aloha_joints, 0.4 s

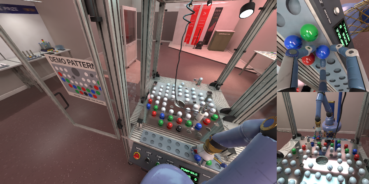R joints 35 27 12 135 -17 19 -128, 353 -128 40, 1 0 -100, -50 87 0, 46, tips 0 -31 146, 27 15 147, -27 16 146. Torso joints 542. Base. Head 20 39. Camera 21 180 778, 73 27 -63, 34 -94 0
[0.607, 0.472, 0.213, 2.361, -0.294, 0.326, -2.231, 0.32, 0.000, -0.031, 0.146, 0.027, 0.015, 0.147, -0.027, 0.016, 0.146, 0.542, 0.000, 0.000, 0.000, 0.351, 0.680]

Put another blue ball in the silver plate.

[0.585, 0.503, 0.189, 2.360, -0.312, 0.292, -2.212, 0.18, 0.000, -0.025, 0.145, 0.020, 0.011, 0.145, -0.021, 0.012, 0.145, 0.542, 0.000, 0.000, 0.000, 0.349, 0.682]
